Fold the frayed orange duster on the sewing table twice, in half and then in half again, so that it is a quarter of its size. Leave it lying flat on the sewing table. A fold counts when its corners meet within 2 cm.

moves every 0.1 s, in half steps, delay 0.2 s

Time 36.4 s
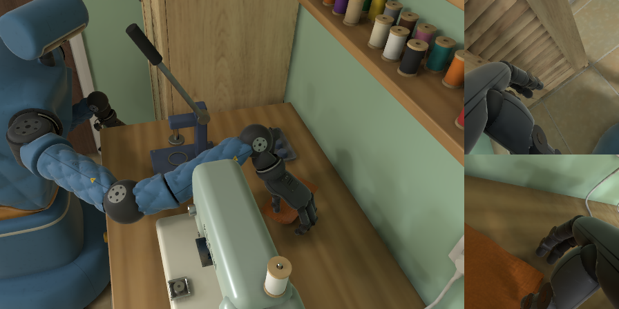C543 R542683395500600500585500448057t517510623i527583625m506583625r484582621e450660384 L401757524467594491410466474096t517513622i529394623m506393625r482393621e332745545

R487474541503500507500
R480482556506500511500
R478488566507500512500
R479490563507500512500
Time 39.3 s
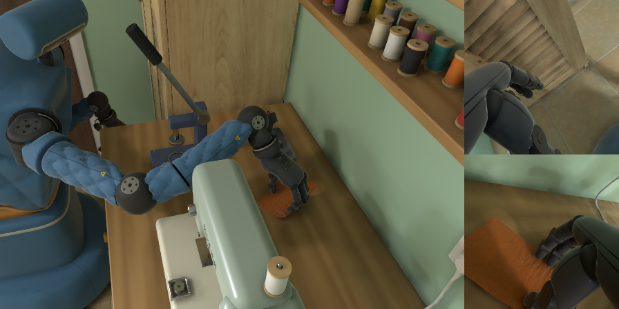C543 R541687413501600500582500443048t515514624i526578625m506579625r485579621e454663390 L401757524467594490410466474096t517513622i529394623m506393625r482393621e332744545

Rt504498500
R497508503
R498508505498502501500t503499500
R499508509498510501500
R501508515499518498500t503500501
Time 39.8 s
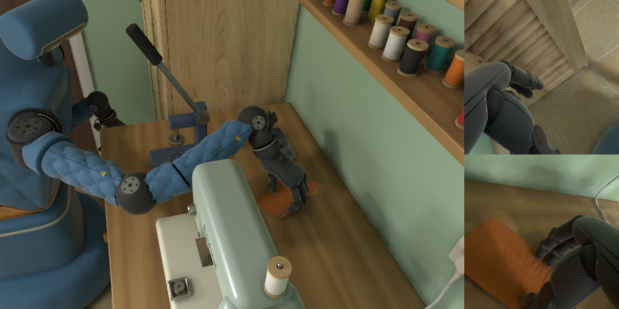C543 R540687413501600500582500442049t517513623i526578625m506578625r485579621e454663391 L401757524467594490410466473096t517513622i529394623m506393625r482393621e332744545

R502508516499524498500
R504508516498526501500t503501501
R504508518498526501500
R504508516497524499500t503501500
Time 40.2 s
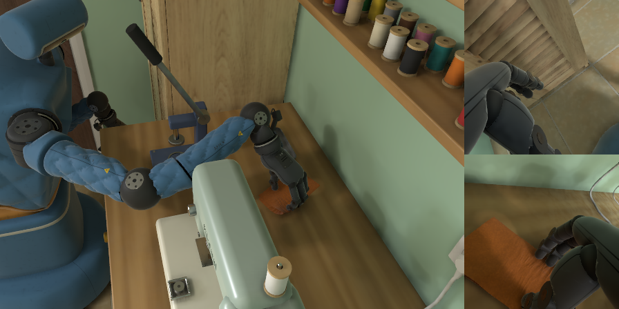C543 R541687415501600500573500431048t517513624i526578625m506579625r485579621e457662396 L401757524467594491410466474096t517513622i529394623m506393625r482393621e332744545

R501508515497522499500
R500508511497518499500t503501500
hold
R500508504
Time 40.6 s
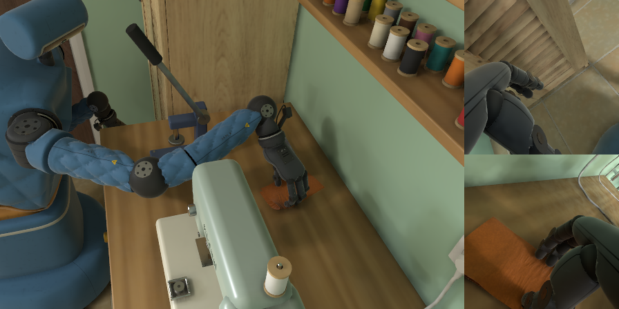C543 R542687418500600500560500420047t517515624i526578625m506579625r485579621e460662403 L401757524467594490410466474096t517513622i529394623m506393625r482393621e332745545

R499508503
hold
R498504501t502499501i500501500m500501500r500501500
R498486501e503488509
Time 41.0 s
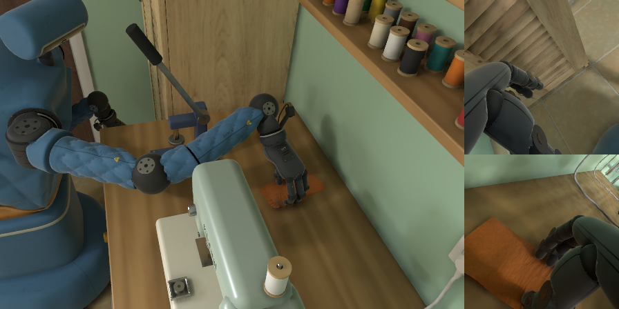C543 R542687418501600500559500419047t517515624i526578625m506579625r485579621e460661403 L401757524467594490410466474096t517513622i529394623m506393625r482393621e332745545

R498470501498498501500t502499500e502478510
R498460501500490500500t500499500
R497466499500478500500t498500500
R501478497500470500500t498500500
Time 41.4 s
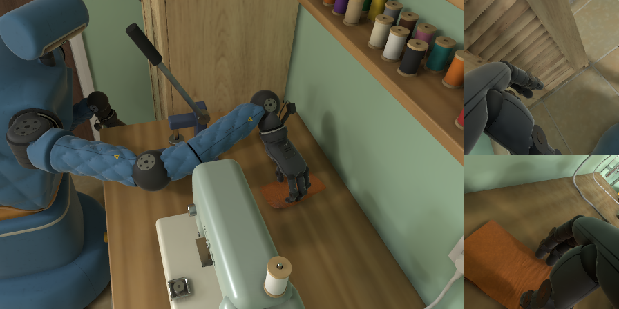C543 R543682418500600500561500421049t519514624i526579625m506580625r485579621e460658404 L401757524467594491410466474096t517513622i529394623m506393625r482393621e332745545

R504484499500466500500
R504484499500464500500
R503484497500462500500
R503486497500462500500
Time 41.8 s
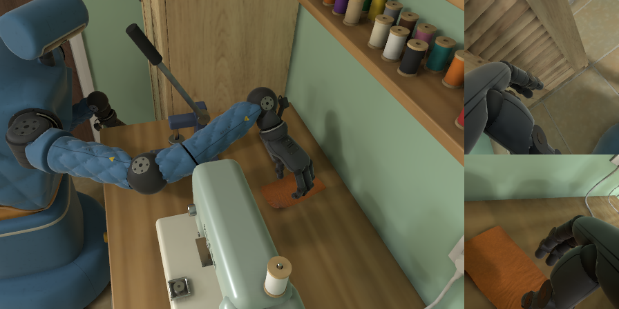C543 R544679418500600500579500439049t517514624i526579625m506580625r485579621e458658399 L401757524467594490410466474096t517513622i529394623m506393625r482393621e332745545

R503488497502464499500
R504488499502464499500
R502490499500464500500
R503494501500462500500
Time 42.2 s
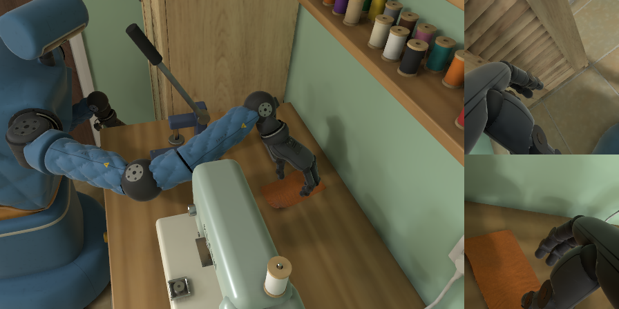C543 R545677417500600500593500464049t517514624i526579625m506580625r485579621e456658395 L401757524467594490410466474096t517513622i529394623m506393625r482393621e332744545

R503498501500462500500
R501498502499464498500
R501500504499464498500
R501500504502464499500
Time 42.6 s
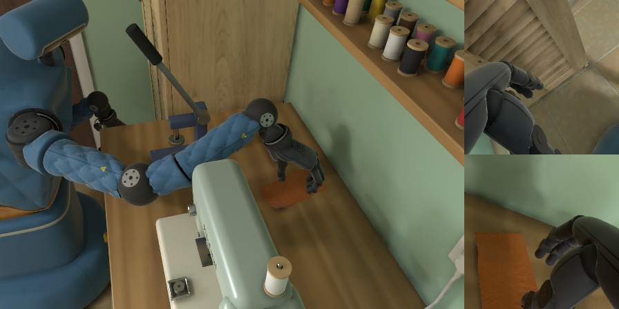C543 R546676417500600500600500492049t517514624i526579625m506580625r485579621e455659392 L401757524467594490410466474096t517513622i529394623m506393625r482393621e332744545

R501500504502464499500e504498505
R501498504500464500500
R501498502500464500500
R501500504499462498500
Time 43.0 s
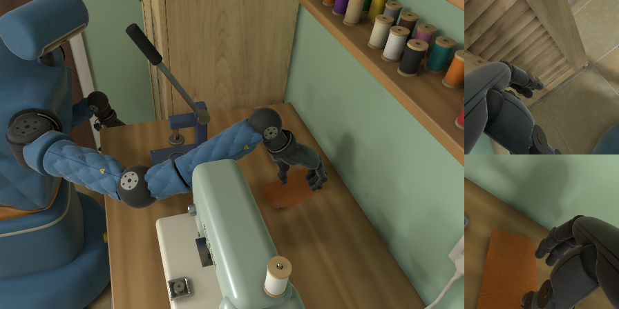C543 R547677417500600500598500519049t517514624i526579625m506580625r485579621e455659392 L401757524467594491410466473096t517513622i529394623m506393625r482393621e332745545

R501500504499464498500
R501500502500466500500
R501498502500470500500
R499498503499484498500
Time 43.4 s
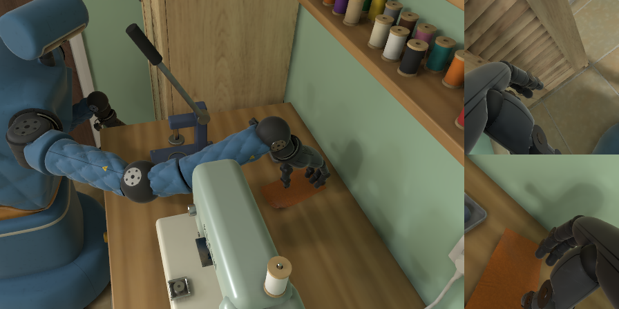C543 R548678418500600501589499545049t517514624i526579625m506580625r485579621e457658396 L401757524467594491410466474096t517513622i529394623m506393625r482393621e332745545

hold
R496498500500500500500
hold
hold
